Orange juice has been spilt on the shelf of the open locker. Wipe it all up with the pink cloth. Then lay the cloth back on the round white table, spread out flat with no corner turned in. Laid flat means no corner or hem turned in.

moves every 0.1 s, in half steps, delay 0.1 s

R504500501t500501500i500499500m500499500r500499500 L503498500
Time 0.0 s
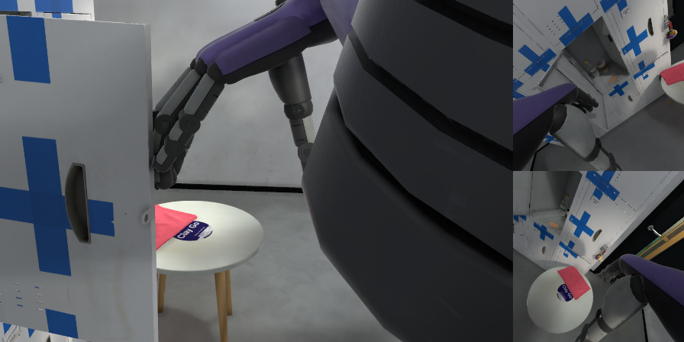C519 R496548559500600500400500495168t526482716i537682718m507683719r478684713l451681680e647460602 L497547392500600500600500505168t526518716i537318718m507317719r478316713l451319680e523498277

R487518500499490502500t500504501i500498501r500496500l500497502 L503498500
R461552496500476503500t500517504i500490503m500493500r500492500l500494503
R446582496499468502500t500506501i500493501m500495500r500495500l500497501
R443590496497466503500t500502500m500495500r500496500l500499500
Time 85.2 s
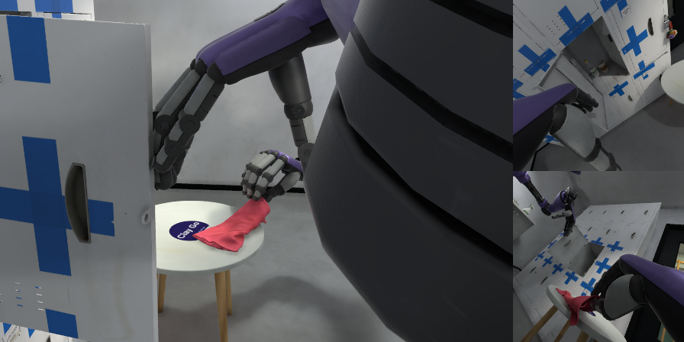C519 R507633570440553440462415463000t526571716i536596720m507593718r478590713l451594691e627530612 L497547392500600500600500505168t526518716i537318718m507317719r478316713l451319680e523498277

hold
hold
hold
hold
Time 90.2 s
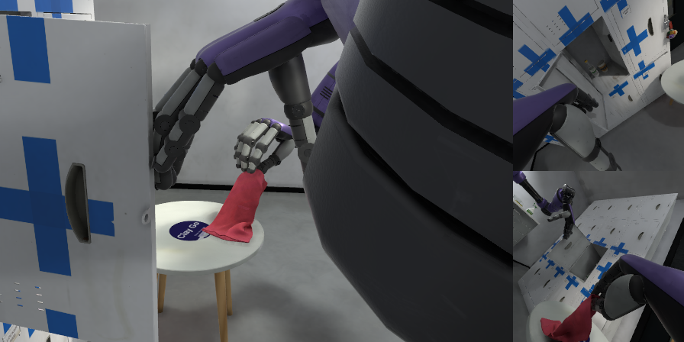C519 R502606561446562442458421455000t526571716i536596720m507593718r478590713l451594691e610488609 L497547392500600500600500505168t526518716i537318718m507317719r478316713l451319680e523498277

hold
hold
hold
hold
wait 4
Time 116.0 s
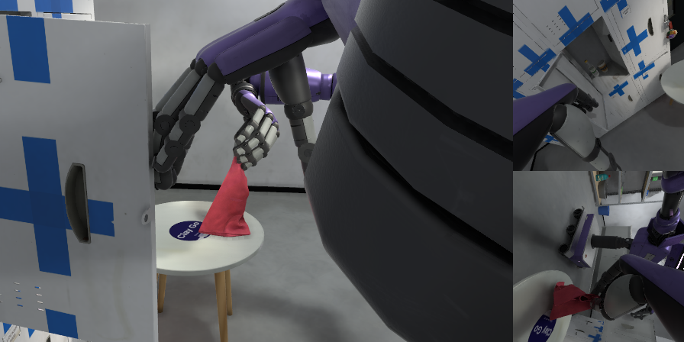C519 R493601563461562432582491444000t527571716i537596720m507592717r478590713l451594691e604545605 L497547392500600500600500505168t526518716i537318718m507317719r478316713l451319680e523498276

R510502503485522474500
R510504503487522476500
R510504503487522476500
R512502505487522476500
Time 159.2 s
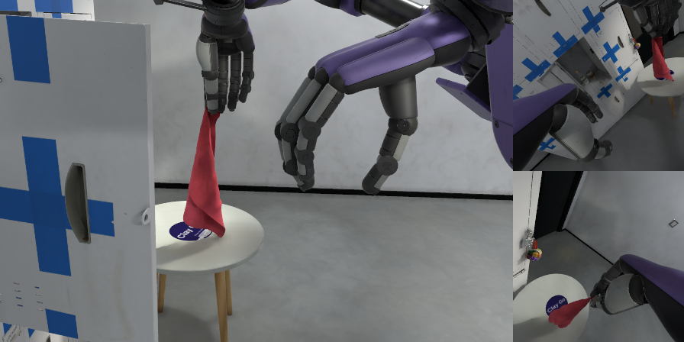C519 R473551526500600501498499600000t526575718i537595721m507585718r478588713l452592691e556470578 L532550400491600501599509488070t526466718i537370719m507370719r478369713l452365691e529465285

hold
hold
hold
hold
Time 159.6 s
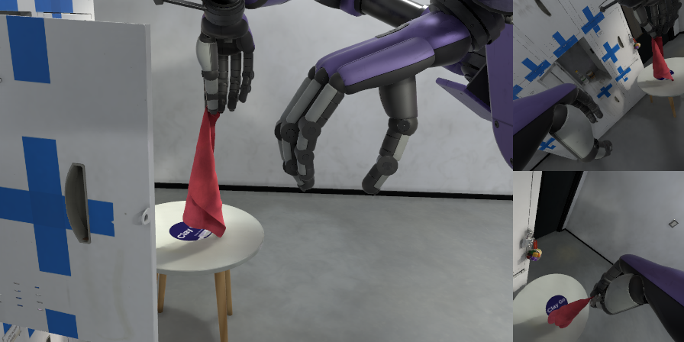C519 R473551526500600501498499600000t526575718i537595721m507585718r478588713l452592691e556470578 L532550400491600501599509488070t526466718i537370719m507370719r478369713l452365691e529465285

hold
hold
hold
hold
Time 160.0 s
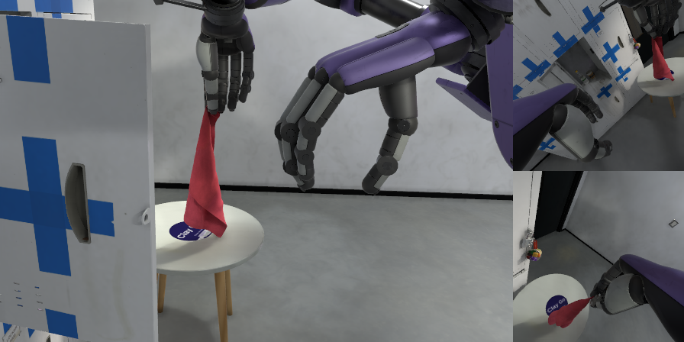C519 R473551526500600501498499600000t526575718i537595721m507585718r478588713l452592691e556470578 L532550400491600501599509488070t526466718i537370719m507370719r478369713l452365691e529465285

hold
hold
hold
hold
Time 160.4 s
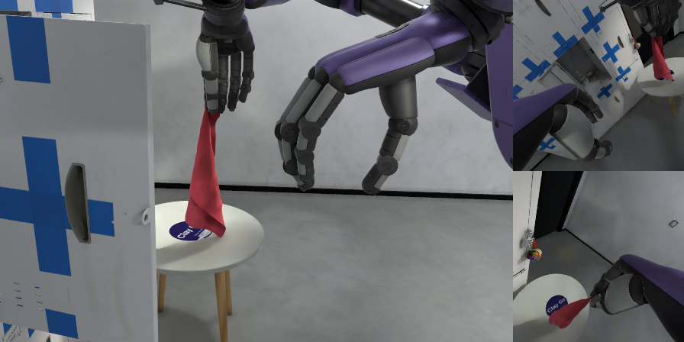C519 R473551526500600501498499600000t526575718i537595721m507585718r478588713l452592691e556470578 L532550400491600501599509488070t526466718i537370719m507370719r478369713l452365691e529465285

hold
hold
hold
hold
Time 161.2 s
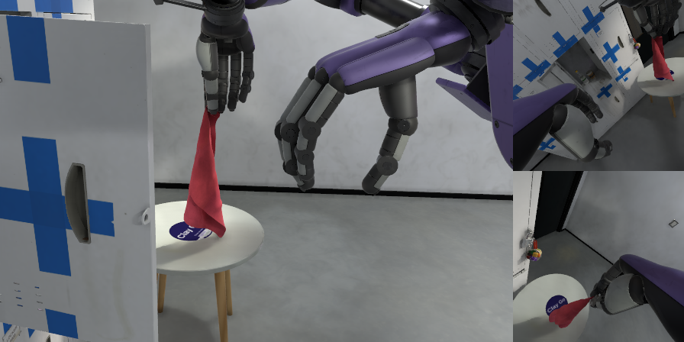C519 R473551526500600501498499600000t526575718i537595721m507585718r478588713l452592691e556470578 L532550400491600501599509488070t526466718i537370719m507370719r478369713l452365691e529465285

hold
hold
hold
hold
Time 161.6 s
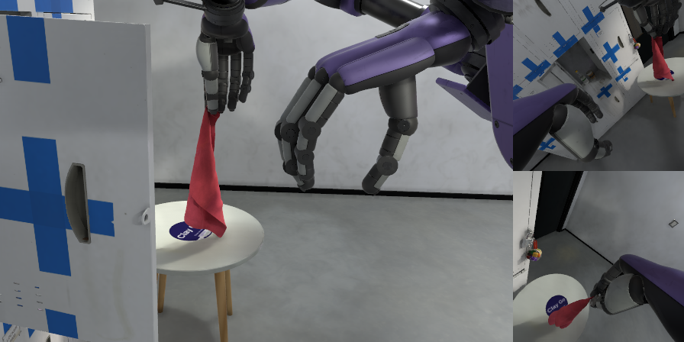C519 R473551526500600501498499600000t526575718i537595721m507585718r478588713l452592691e556470578 L532550400491600501599509488070t526466718i537370719m507370719r478369713l452365691e529465285

hold
hold
hold
hold
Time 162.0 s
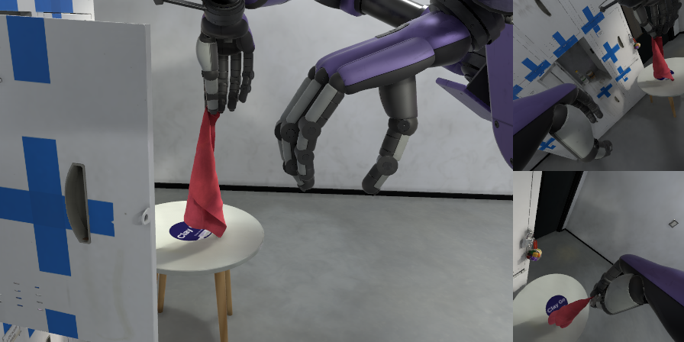C519 R473551526500600501498499600000t526575718i537595721m507585718r478588713l452592691e556470578 L532550400491600501599509488070t526466718i537370719m507370719r478369713l452365691e529465285

hold
hold
hold
hold
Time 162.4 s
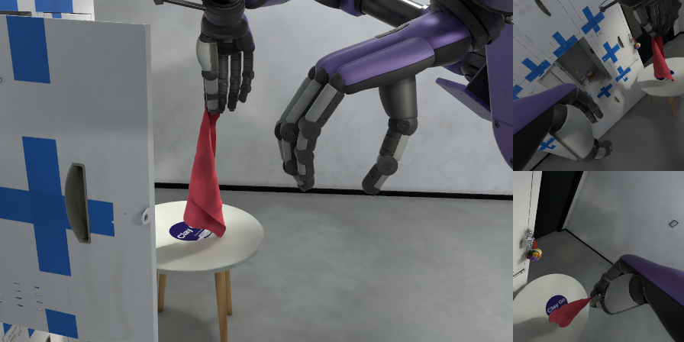C519 R473551526500600501498499600000t526575718i537595721m507585718r478588713l452592691e556470578 L532550400491600501599509488070t526466718i537370719m507370719r478369713l452365691e529465285

hold
hold
hold
hold
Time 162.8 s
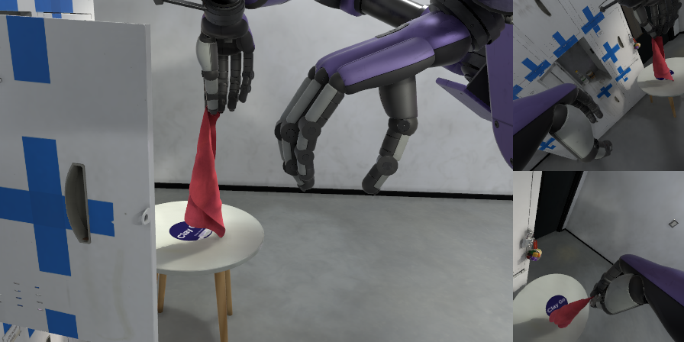C519 R473551526500600501498499600000t526575718i537595721m507585718r478588713l452592691e556470578 L532550400491600501599509488070t526466718i537370719m507370719r478369713l452365691e529465285

hold
hold
hold
hold
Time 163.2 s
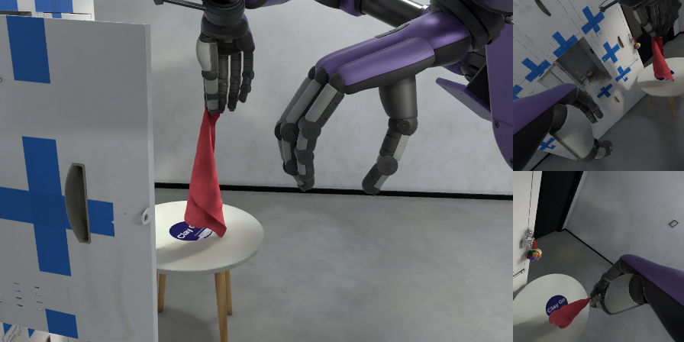C519 R473551526500600501498499600000t526575718i537595721m507585718r478588713l452592691e556470578 L532550400491600501599509488070t526466718i537370719m507370719r478369713l452365691e529465285

hold
hold
hold
hold
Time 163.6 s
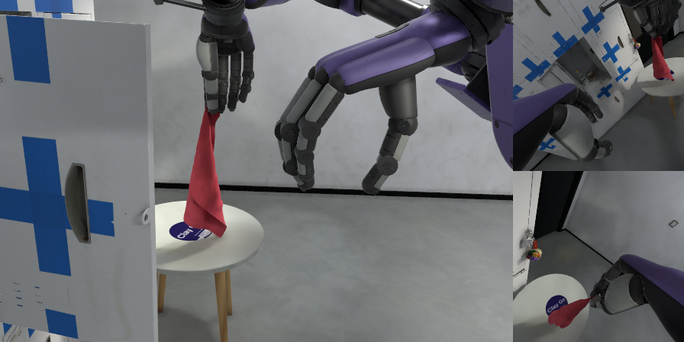C519 R473551526500600501498499600000t526575718i537595721m507585718r478588713l452592691e556470578 L532550400491600501599509488070t526466718i537370719m507370719r478369713l452365691e529465285

hold
hold
hold
hold
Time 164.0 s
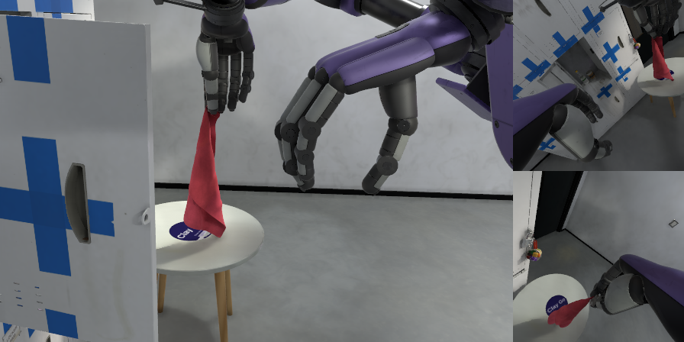C519 R473551526500600501498499600000t526575718i537595721m507585718r478588713l452592691e556470578 L532550400491600501599509488070t526466718i537370719m507370719r478369713l452365691e529465285

hold
hold
hold
hold
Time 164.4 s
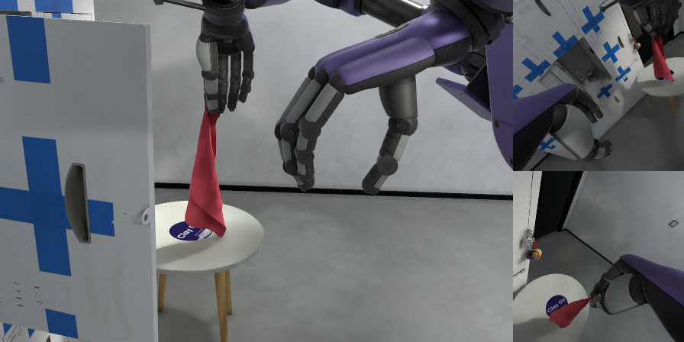C519 R473551526500600501498499600000t526575718i537595721m507585718r478588713l452592691e556470578 L532550400491600501599509488070t526466718i537370719m507370719r478369713l452365691e529465285

hold
hold
hold
hold
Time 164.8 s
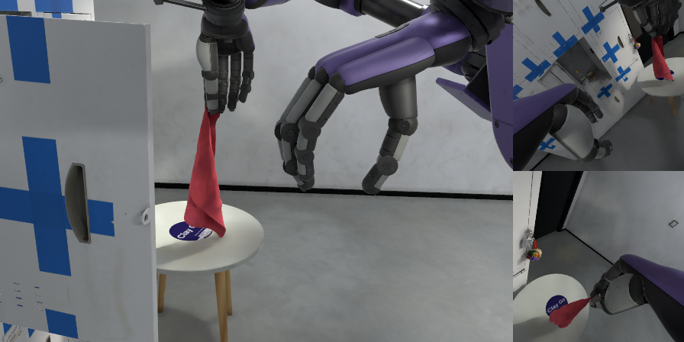C519 R473551526500600501498499600000t526575718i537595721m507585718r478588713l452592691e556470578 L532550400491600501599509488070t526466718i537370719m507370719r478369713l452365691e529465285

hold
hold
hold
hold
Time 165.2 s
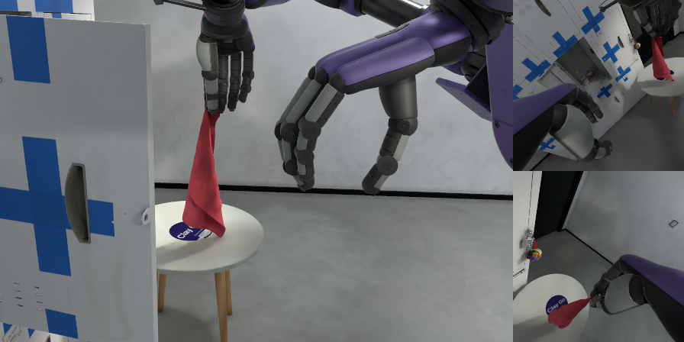C519 R473551526500600501498499600000t526575718i537595721m507585718r478588713l452592691e556470578 L532550400491600501599509488070t526466718i537370719m507370719r478369713l452365691e529465285

hold
hold
hold
hold
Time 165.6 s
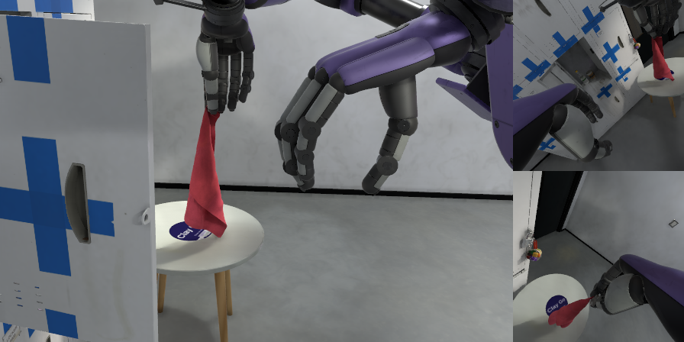C519 R473551526500600501498499600000t526575718i537595721m507585718r478588713l452592691e556470578 L532550400491600501599509488070t526466718i537370719m507370719r478369713l452365691e529465285

hold
hold
hold
hold
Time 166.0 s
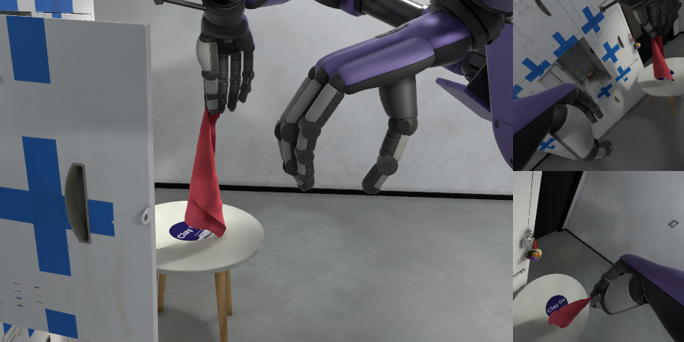C519 R473551526500600501498499600000t526575718i537595721m507585718r478588713l452592691e556470578 L532550400491600501599509488070t526466718i537370719m507370719r478369713l452365691e529465285

hold
hold
hold
hold
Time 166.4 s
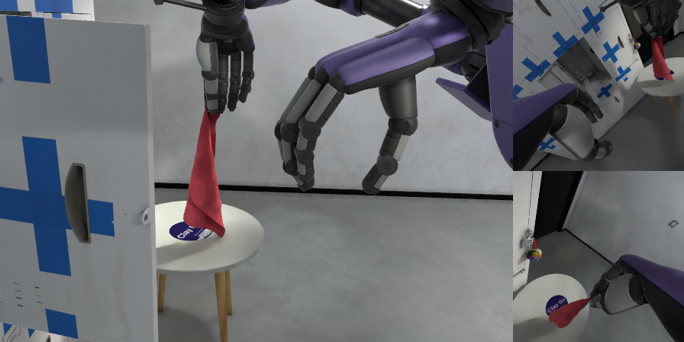C519 R473551526500600501498499600000t526575718i537595721m507585718r478588713l452592691e556470578 L532550400491600501599509488070t526466718i537370719m507370719r478369713l452365691e529465285

hold
hold
hold
hold
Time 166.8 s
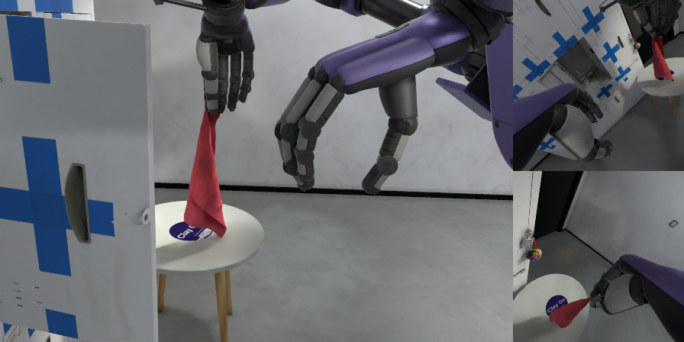C519 R473551526500600501498499600000t526575718i537595721m507585718r478588713l452592691e556470578 L532550400491600501599509488070t526466718i537370719m507370719r478369713l452365691e529465285

hold
hold
hold
hold
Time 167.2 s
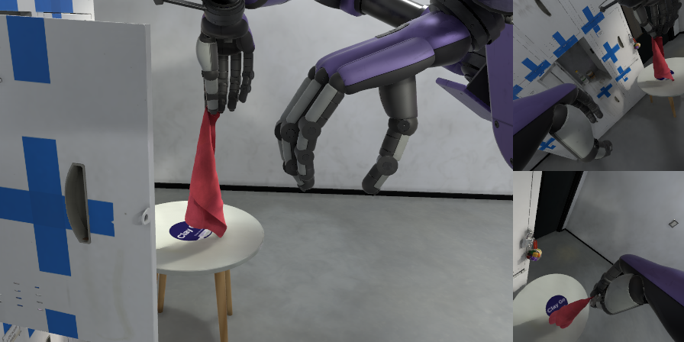C519 R473551526500600501498499600000t526575718i537595721m507585718r478588713l452592691e556470578 L532550400491600501599509488070t526466718i537370719m507370719r478369713l452365691e529465285

hold
hold
hold
hold
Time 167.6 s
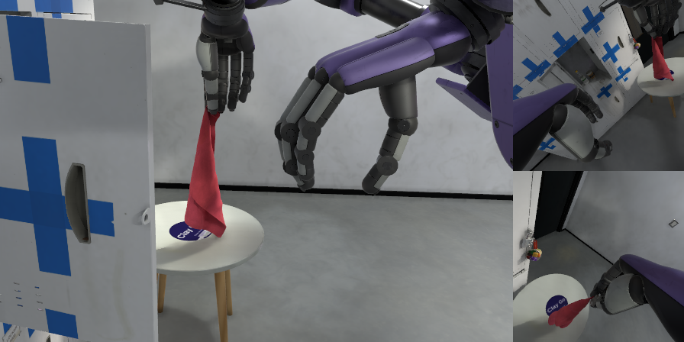C519 R473551526500600501498499600000t526575718i537595721m507585718r478588713l452592691e556470578 L532550400491600501599509488070t526466718i537370719m507370719r478369713l452365691e529465285

hold
hold
hold
hold
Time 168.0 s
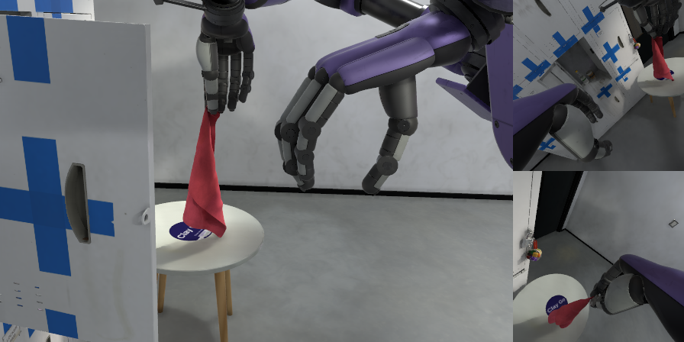C519 R473551526500600501498499600000t526575718i537595721m507585718r478588713l452592691e556470578 L532550400491600501599509488070t526466718i537370719m507370719r478369713l452365691e529465285

hold
hold
hold
hold
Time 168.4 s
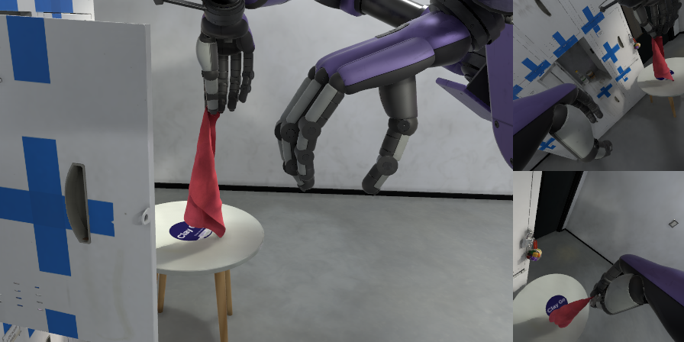C519 R473551526500600501498499600000t526575718i537595721m507585718r478588713l452592691e556470578 L532550400491600501599509488070t526466718i537370719m507370719r478369713l452365691e529465285

hold
hold
hold
hold
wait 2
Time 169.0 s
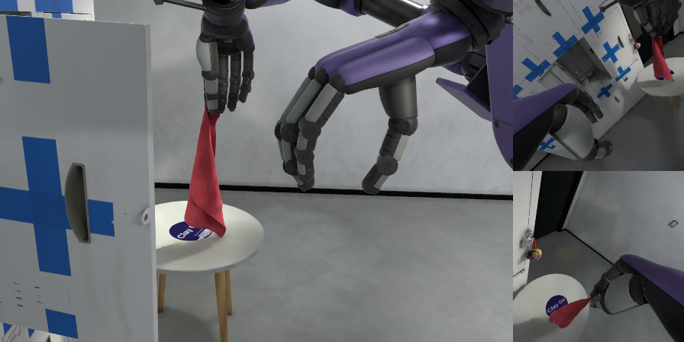C519 R473551526500600501498499600000t526575718i537595721m507585718r478588713l452592691e556470578 L532550400491600501599509488070t526466718i537370719m507370719r478369713l452365691e529465285

hold
hold
hold
hold
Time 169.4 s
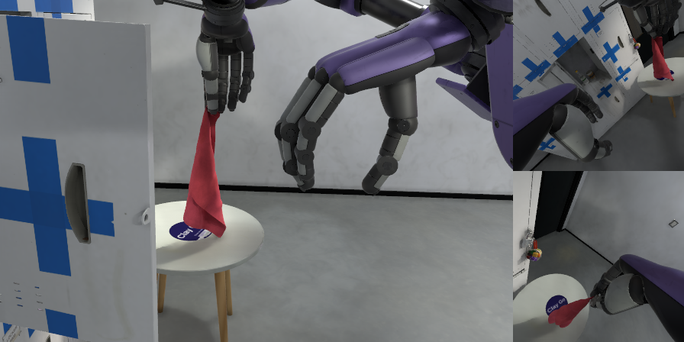C519 R473551526500600501498499600000t526575718i537595721m507585718r478588713l452592691e556470578 L532550400491600501599509488070t526466718i537370719m507370719r478369713l452365691e529465285

hold
hold
hold
hold
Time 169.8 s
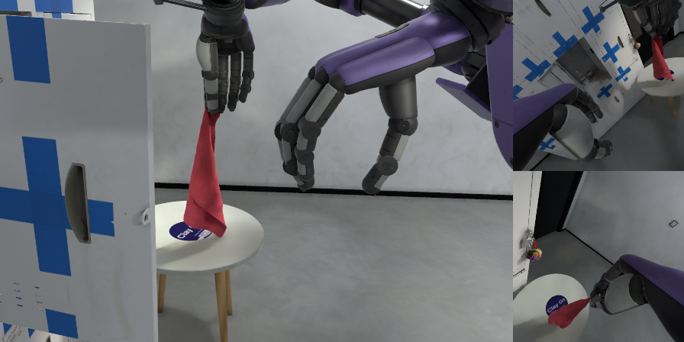C519 R473551526500600501498499600000t526575718i537595721m507585718r478588713l452592691e556470578 L532550400491600501599509488070t526466718i537370719m507370719r478369713l452365691e529465285

hold
hold
hold
hold
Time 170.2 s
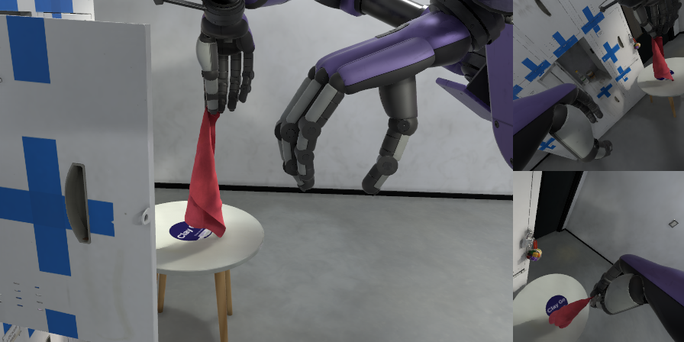C519 R473551526500600501498499600000t526575718i537595721m507585718r478588713l452592691e556470578 L532550400491600501599509488070t526466718i537370719m507370719r478369713l452365691e529465285

hold
hold
hold
hold
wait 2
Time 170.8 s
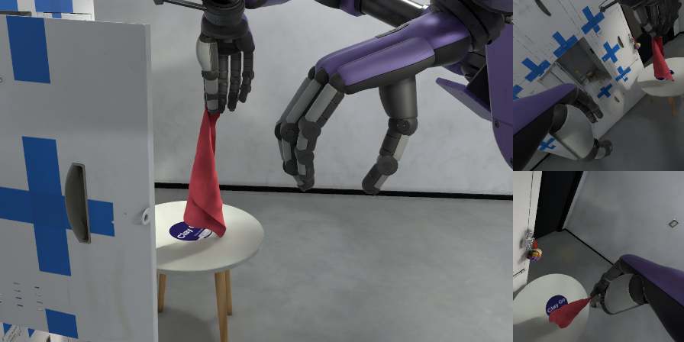C519 R473551526500600501498499600000t526575718i537595721m507585718r478588713l452592691e556470578 L532550400491600501599509488070t526466718i537370719m507370719r478369713l452365691e529465285

hold
hold
hold
R496494505502486501500e500488494
R491490511503470503500e514478502
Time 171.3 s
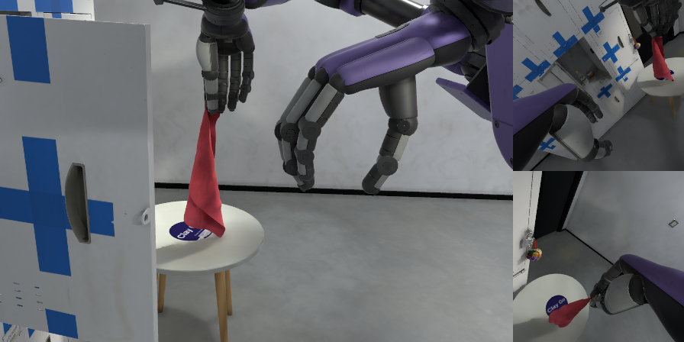C519 R473551526500600501494499600000t526575718i537595721m507585718r478588713l452592691e557469579 L532550400492600501599508488070t526466718i537370719m507370719r478369713l452365691e529465285

R490488515503464503500e521486510
R489488517503464505500
R489490517503466505500
R488488514503466505500
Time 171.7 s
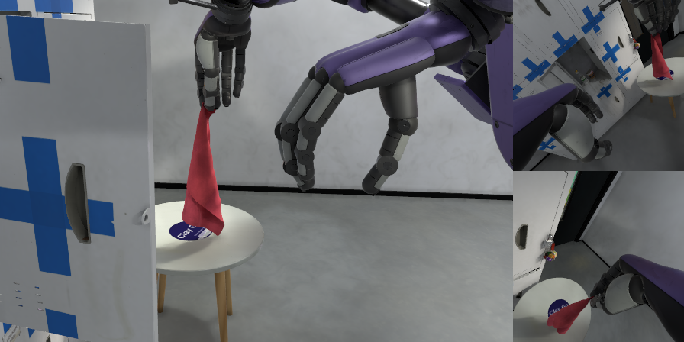C519 R469549530498600504467496594000t526575718i537595721m507585718r478588713l452592691e565468584 L532550400492600501599508488070t526466718i537370719m507370719r478369713l452365691e529465285

R488486514503464505500
R490488515503464505500
R489490517503466505500
R490490515503466505500
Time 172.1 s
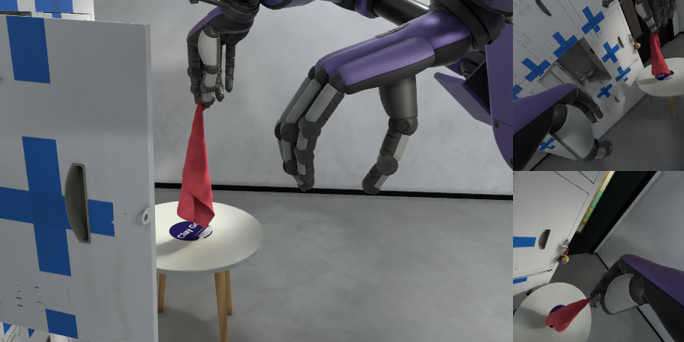C519 R466547533496600506442493581000t526575718i537595721m507585718r478588713l452592691e573472591 L532550400492600501599509488070t526466718i537370719m507370719r478369713l452365691e529465285

R490488515502466507500
R489490517502466507500
R487492518502466507500
R489494517501464508500
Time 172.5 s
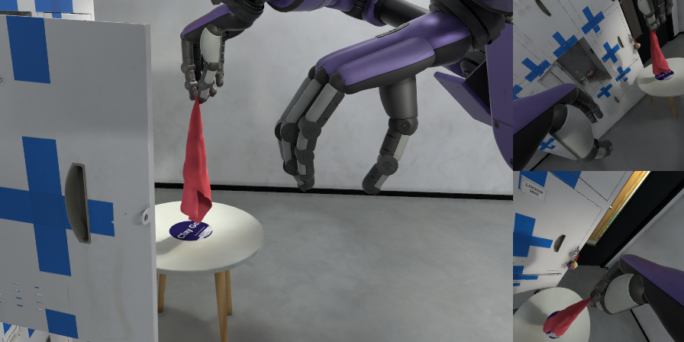C519 R463545536492599507423489563000t526575718i537595721m507585718r478588713l452592691e582479598 L532550400492600501599509488070t526466718i537370719m507370719r478369713l452365691e529465285

R490494518499464510500
R492494519499466510500
R489496519499466510500
R489498519499466510500
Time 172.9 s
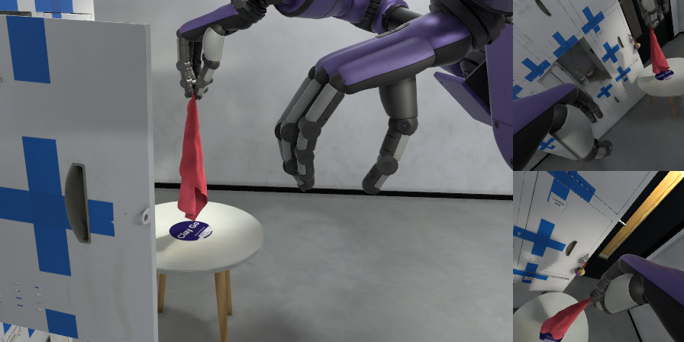C519 R459544539486599506409485539000t526575718i537595721m507585718r478588713l452592691e594488605 L532550400491600501599509488070t526466718i537370719m507370719r478369713l452365691e529465285

R489500522498466512500
R489500522497466513500
R489500522497466513500
R489502522497466513500
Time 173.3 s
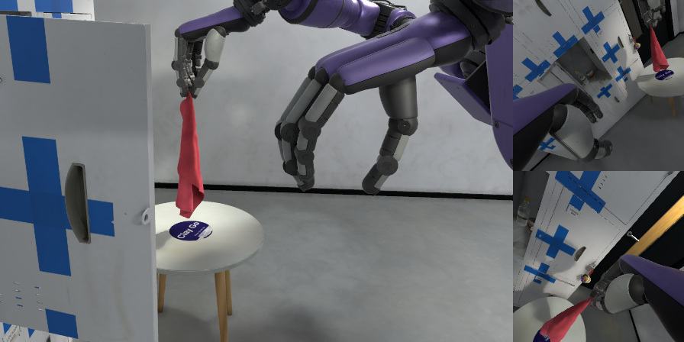C519 R456545543480598502403480514000t526575718i537595721m507585718r478588713l452592691e604498610 L532550400491600501599509488070t526466718i537370719m507370719r478369713l452365691e529465285

R489504522496466515500
R489504525496466515500
R488502527496468515500
R488502524494468513500
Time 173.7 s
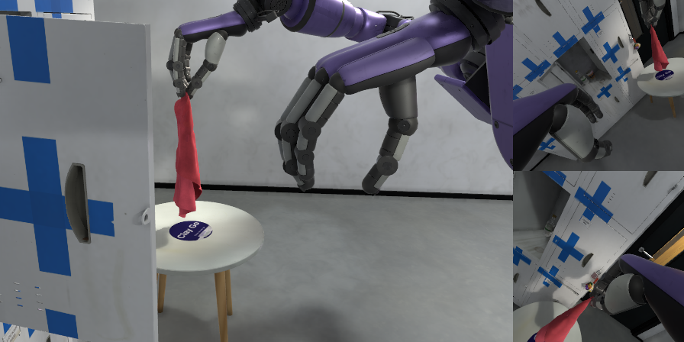C519 R452546547473596495405473487000t526575718i537595721m507585718r478588713l452592691e613505612 L532550400491600501599509488070t526466718i537370719m507370719r478369713l452365691e529465285

R488504524495468512500
R488504527497468513500
R490506521497472513500
R494512513495476512500
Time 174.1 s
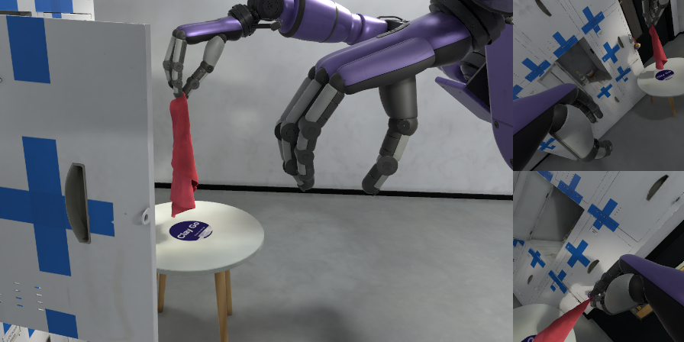C519 R449547551469594486413466463000t526575718i537595721m507585718r478588713l452592691e616508612 L532550400491600501599509488070t526466718i537370719m507370719r478369713l452365691e529465285

R504522501497482510500
R513532490496488507500
R522540477495492506500
R527546468495494506500
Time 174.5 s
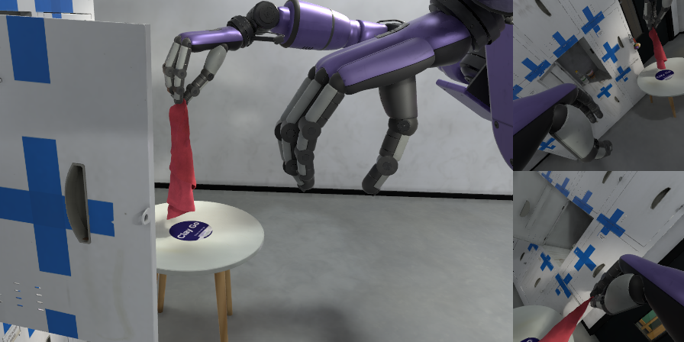C519 R451554548465592480421460454000t526575718i537595721m507585718r478588713l452592691e619510613 L532550400491600501599509488070t526466718i537370719m507370719r478369713l452365691e529465285

R530550465495496506500
R531546466496496505500
R531540463496494505500
R531534463
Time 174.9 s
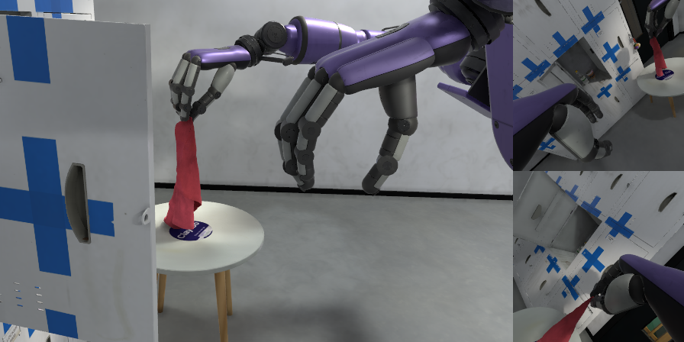C519 R457564541462589477424455452000t526575718i537595721m507585718r478588713l452592691e625514613 L532550400492600501599508488070t526466718i537370719m507370719r478369713l452365691e529465285

R532530462496496502500e494504498
R532522459e494506498
R534518460497496500500e488502498
R533512458e490498499
